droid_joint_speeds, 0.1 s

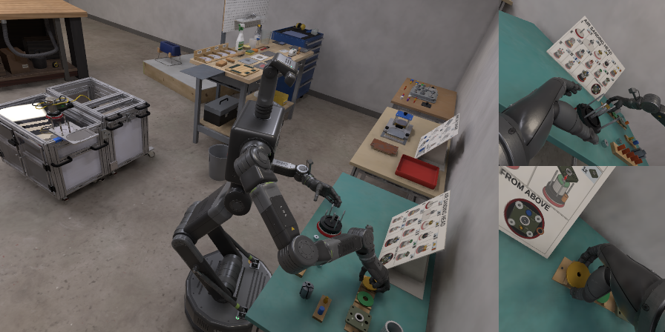R joints 56 45 -74 92 -150 68 -106, 547 -260 849, 0 0 -100, 95 -33 0, 53, tips 15 12 124, 24 80 125, 6 79 125, -10 41 58, -21 40 53. L joints -20 14 1 111 96 -38 3, 362 111 903, 19 -98 -9, -98 -19 0, 96, tips 15 12 123, 21 -106 124, 4 -106 125, -13 -107 122, -28 -104 102. Torso joints 347. Base. Camera 105 -1127 1840, -9 82 -56, 97 21 14

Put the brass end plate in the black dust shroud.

[0.27, 0.13, 0.11, 0.34, 0.28, 0.38, -0.10, 0.60, 0.000, 0.000, 0.000, 0.000, 0.000, 0.000, 0.000, 0.000, 0.000, 0.000, 0.000, 0.000, -0.004, 0.015, -0.016, 0.00, 0.00, 0.00, 0.00, 0.00, 0.00, 0.00, 0.00, 0.000, 0.000, 0.000, 0.000, 0.000, 0.000, 0.000, 0.000, 0.000, 0.000, 0.000, 0.000, 0.000, 0.000, 0.000, 0.000, 0.000, 0.000, 0.00]
